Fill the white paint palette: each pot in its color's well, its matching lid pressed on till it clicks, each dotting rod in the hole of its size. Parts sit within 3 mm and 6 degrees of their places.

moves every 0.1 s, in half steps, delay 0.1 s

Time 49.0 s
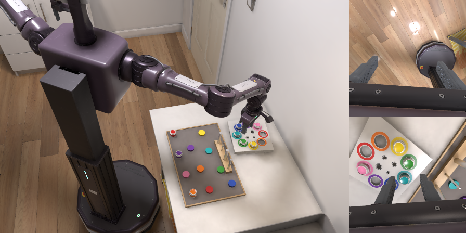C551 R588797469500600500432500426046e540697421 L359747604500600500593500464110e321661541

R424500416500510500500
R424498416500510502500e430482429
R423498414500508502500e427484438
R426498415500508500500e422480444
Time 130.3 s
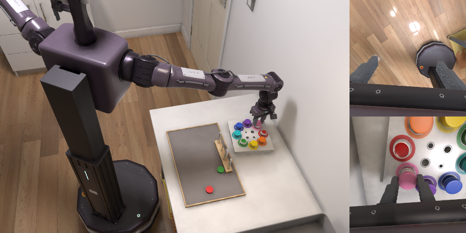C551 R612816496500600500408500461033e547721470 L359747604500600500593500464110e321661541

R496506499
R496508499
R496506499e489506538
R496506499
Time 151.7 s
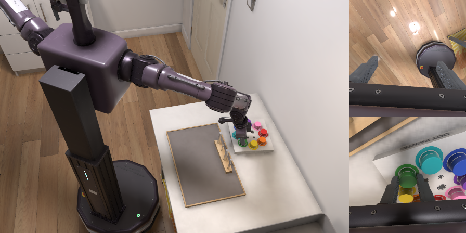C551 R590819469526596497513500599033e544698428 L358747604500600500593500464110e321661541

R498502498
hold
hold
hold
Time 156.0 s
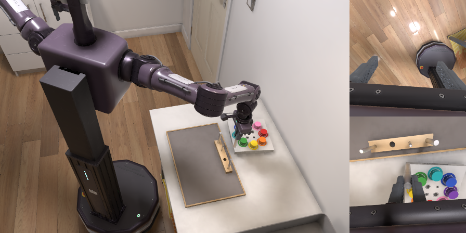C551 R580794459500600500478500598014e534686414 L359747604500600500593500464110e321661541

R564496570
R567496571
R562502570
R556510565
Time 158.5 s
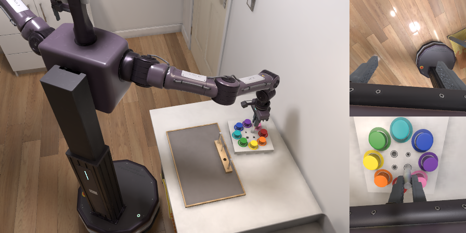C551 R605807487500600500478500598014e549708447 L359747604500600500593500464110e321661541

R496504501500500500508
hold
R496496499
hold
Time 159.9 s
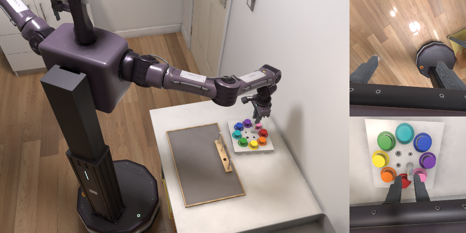C551 R603796484500600500478500598022e549704441 L359747604500600500593500464110e321661541

R441488413e469452422
R441496411
R443498413
R443498411
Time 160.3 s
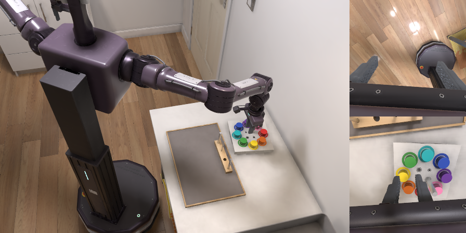C551 R590794465500600500478500598028e541692423 L359747604500600500593500464110e321661541

R443498411
R443498413
R444502415e449472455
R448508418e452478460
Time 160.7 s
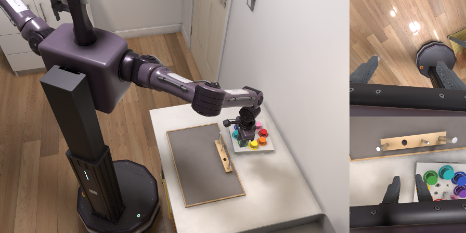C551 R578794446500600500478500598028e530682411 L359747604500600500593500464110e321661541

R458512433e464484473
R467516448
R479520469
R490520485
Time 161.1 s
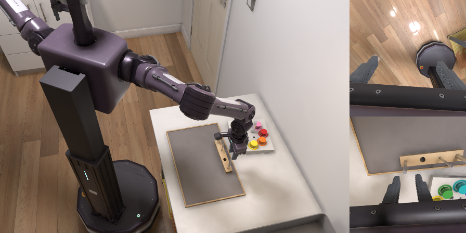C551 R570797433500600500478500598028e521678404 L359747604500600500593500464110e321661541

hold
R498502498
hold
hold
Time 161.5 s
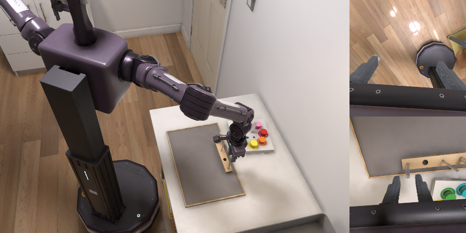C551 R569799432500600500478500598028e521679404 L359747604500600500593500464110e321661541

R498526498
R497550496500500500472
R498540498
R498520500
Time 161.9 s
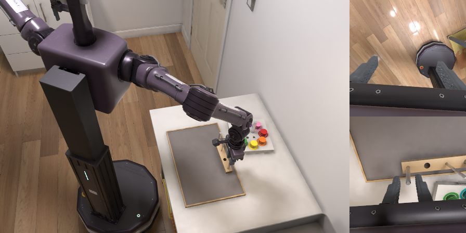C551 R569806432500600500478500598028e524681405 L359747604500600500593500464110e321661541

R498506498
hold
hold
hold
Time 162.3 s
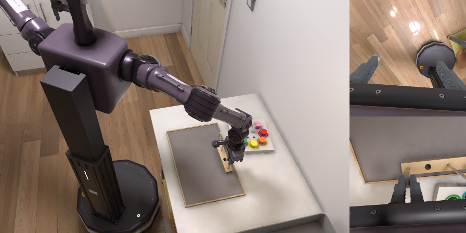C551 R569808432500600500478500598008e525682406 L359747604500600500593500464110e321661541

hold
hold
R498484498
R498464500
R496442501
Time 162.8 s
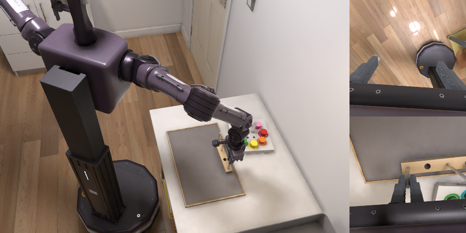C551 R569805432500600500478500598008e525682405 L359747604500600500593500464110e321661541

R499430504
R516438526
R538454553
R557476573
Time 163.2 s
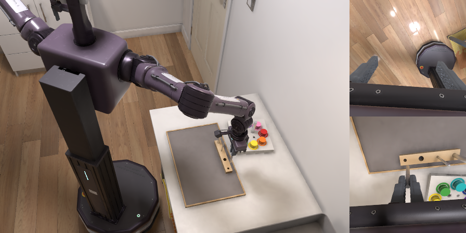C551 R571792436500600500478500598008e520677404 L358747604500600500593500464110e321661541

R566492582
R568498583e562546550
R568498583
R564498582
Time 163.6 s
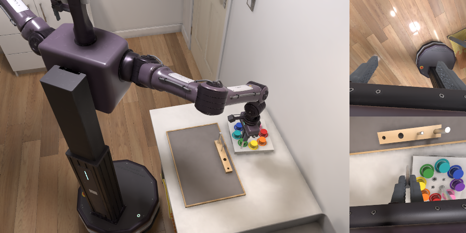C551 R586790454499600500478500598008e532683413 L359747604500600500593500464110e321661541

R559504579
R559512577
R554522571
R540532555
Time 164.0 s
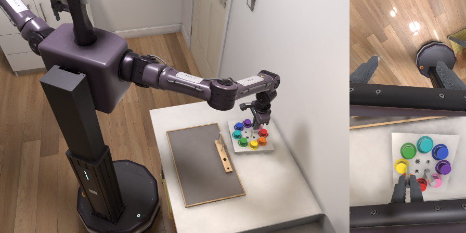C551 R598791470499600500478500598008e544695428 L359747604500600500593500464110e321661541

R525540535
R512536514
R502526502
R498512498
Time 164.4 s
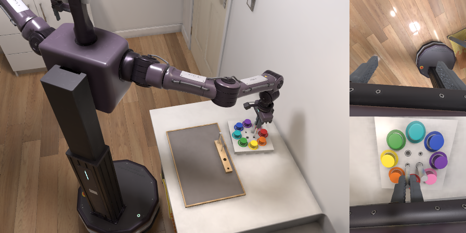C551 R605801479499600500478500598008e548703440 L359747604500600500593500464110e321661541

hold
hold
hold
R498500498
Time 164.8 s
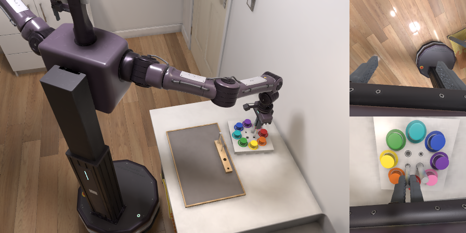C551 R605802479500600500478500598008e548704440 L359747604500600500593500464110e321661541

R498502498
R498506498
R496508499
R496508499
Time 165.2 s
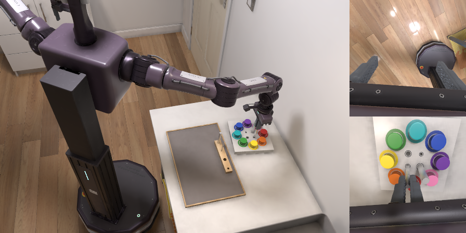C551 R606803479500600500478500598008e549705441 L359747604500600500593500464110e321661541

R498508498
R498508498
R498506498
R498506498
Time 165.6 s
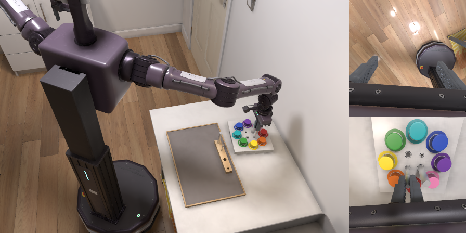C551 R605805479500600500478500598008e549705442 L359747604500600500593500464110e321661541

R498506498
R498508498
R498508498
R496506499500500500514
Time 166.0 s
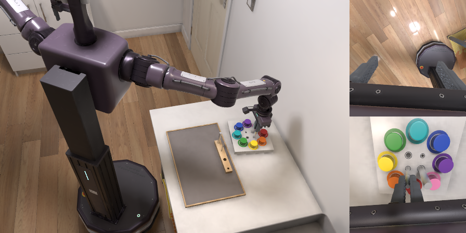C551 R606807479500600500478500598008e549706442 L359747604500600500593500464110e321661541

R496500499500500500508
hold
hold
hold
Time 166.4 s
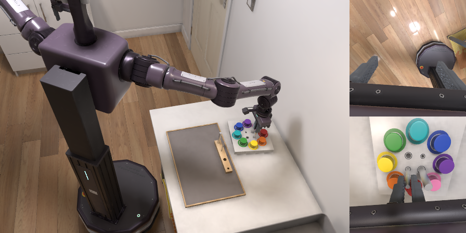C551 R605808478500600500478500598019e549706442 L359747604500600500593500464110e321661541

hold
hold
hold
hold
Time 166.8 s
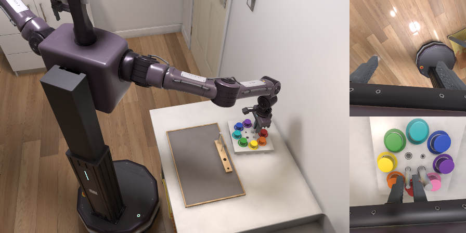C551 R605808478500600500478500598016e549706442 L359747604500600500593500464110e321661541

hold
R498484498
R498468498
R498450498
R491440495500500500512
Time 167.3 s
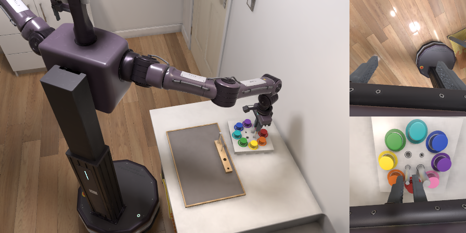C551 R605804479500600500478500598016e549705441 L359747604500600500593500464110e321661541

R463452483500498500500
R433472465500494500500
R415488453500490500500
R410494452500488500500e465454434
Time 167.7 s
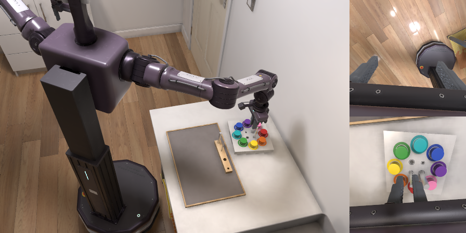C551 R596795474500600500475500597019e545697431 L359747604500600500593500464110e321661541

R409498452500488500500e461460441
R409500454500490502500
R415502455500490502500
R422504460500490500500
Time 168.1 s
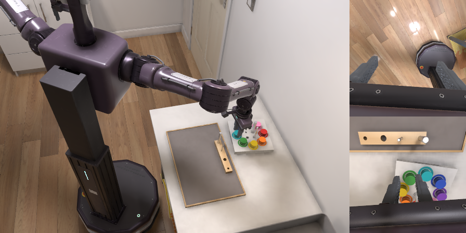C551 R576795463500600499467501594028e537686418 L359747604500600500593500464110e321661541

R435508467500492500500
R450512473
R471516482500498502500
R489516491
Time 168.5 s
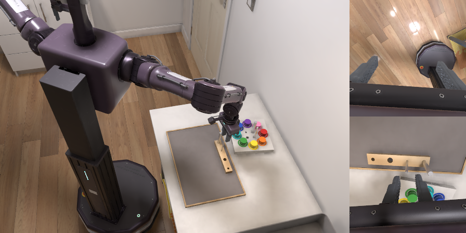C551 R563797457500600500462501593028e530680411 L359747604500600500593500464110e321661541

R497510496
hold
R498500498
hold
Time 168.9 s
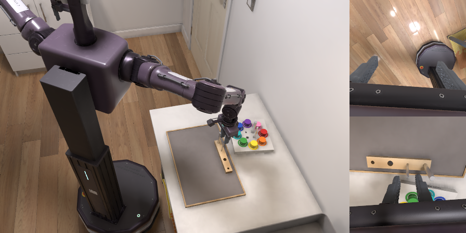C551 R563799457500600500462500592028e530680412 L359747604500600500593500464110e321661541

hold
hold
R500524498
R500546498500500500472
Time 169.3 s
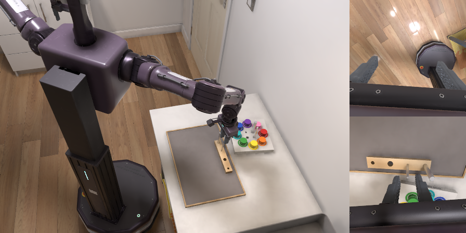C551 R563800457500600500462500593028e530680412 L359747604500600500593500464110e321661541

R500538498
R500520498
hold
hold
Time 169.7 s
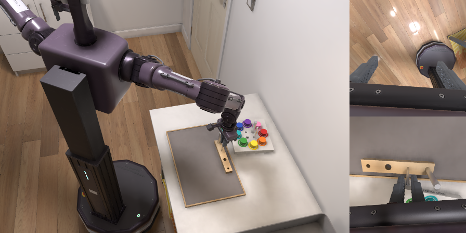C551 R563807456499600499462500592006e534683415 L359747604500600500593500464110e321661541

hold
hold
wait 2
R498484498
R498468498
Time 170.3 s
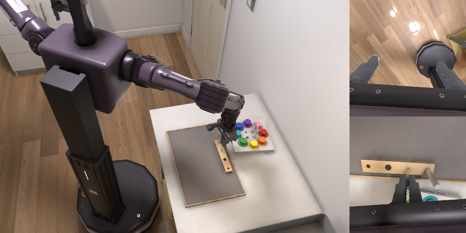C551 R563807456500600499462500592005e534683415 L359747604500600500593500464110e321661541

R495450497
R502438502
R528450524
R555468549
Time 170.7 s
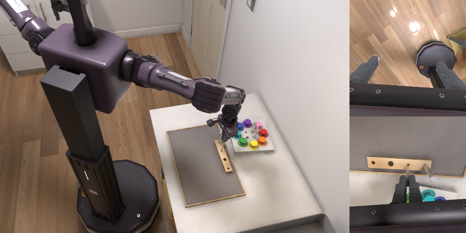C551 R563797456500600500462500592005e529679411 L359747604500600500593500464110e321661541

R569486563500500500500
R574498566
R572500565
R569498563
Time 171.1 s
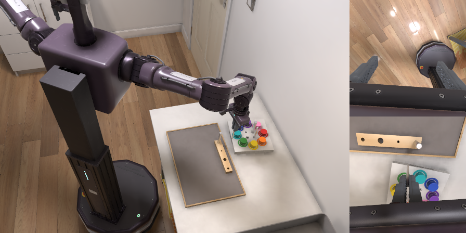C551 R577793469499600500462500593005e538686419 L359747604500600500593500464110e321661541

R565502560
R558508554
R544520540
R528532526
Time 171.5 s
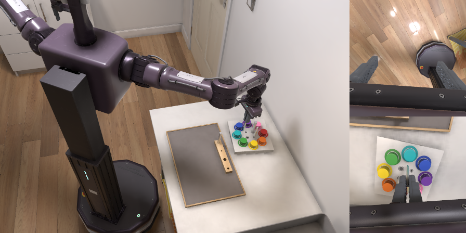C551 R591794481499600500462500593005e546697433 L359747604500600500593500464110e321661541

R514530510
R502522500
R497510496
hold
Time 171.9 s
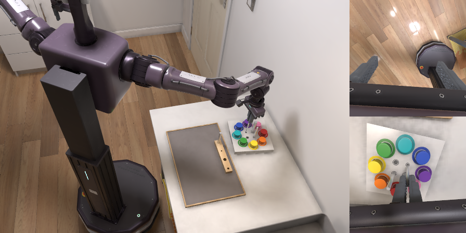C551 R597801486500600500462500592005e548703438 L359747604500600500593500464110e321661541

hold
hold
hold
R498500500
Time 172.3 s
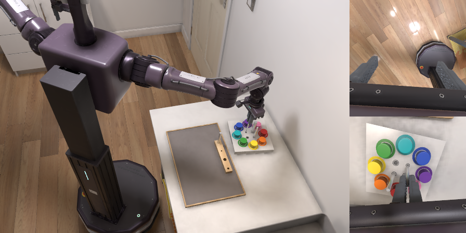C551 R597801486500600500462500592005e548703439 L359747604500600500593500464110e321661541

R496504499
R496506499
R498508498
R498508498
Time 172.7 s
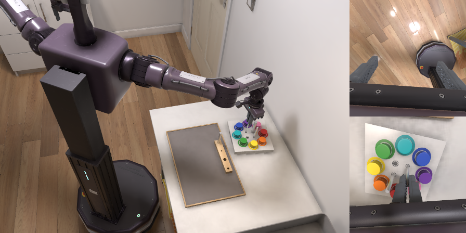C551 R596803486500600500462500592005e548703439 L359747604500600500593500464110e321661541

R498508500
R498508498
R498510498
R498508498
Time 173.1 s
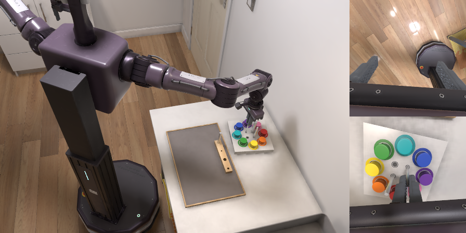C551 R596805486500600500462500592005e548704440 L359747604500600500593500464110e321661541

R498508498
R496508499
R496508499500500500515
R498504498500500500508
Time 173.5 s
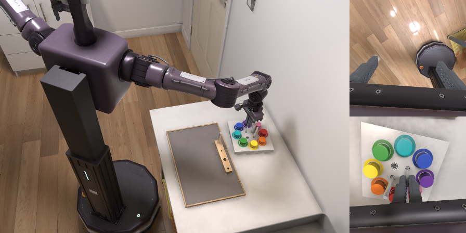C551 R596807486500600500462500593005e548705440 L359747604500600500593500464110e321661541

hold
hold
hold
R498498498
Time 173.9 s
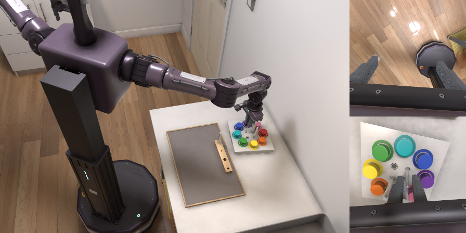C551 R596808486500600500462500592018e548705440 L359747604500600500593500464110e321661541

hold
hold
hold
hold
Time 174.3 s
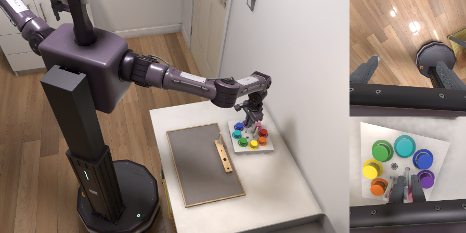C551 R596808486500600500462500592013e548705440 L359747604500600500593500464110e321661541

hold
R496496499
R489486495
R480476489500498500500
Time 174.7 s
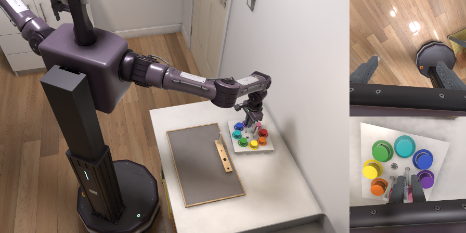C551 R596807486500600500462500593013e548705440 L359747604500600500593500464110e321661541

R461470479500494500500
R437470470500492500515
R418472463500488500500
R410474460500486500500e470450442
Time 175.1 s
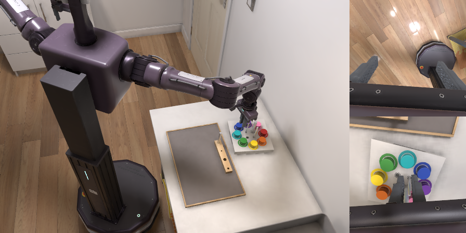C551 R586801481500600499458501591013e546697432 L359747604500600500593500464110e321661541

R409478458500488500500
R414482460502488502500
R426490462500490502500
R441496468500492502500
